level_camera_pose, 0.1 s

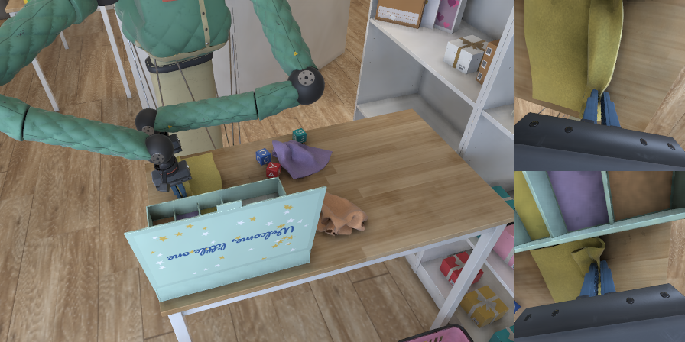R -284 942 899, 15 99 4, -95 16 -27, 6. L -330 943 1035, 18 98 5, -95 19 -26, 8. Base. Camera 962, -3 68 73, 100 4 0
R429736475515599504405516473006 L418736509518598505405519474008 B500500500

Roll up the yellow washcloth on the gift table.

R429736475513599504405513473007 L418736509516599505405516474007
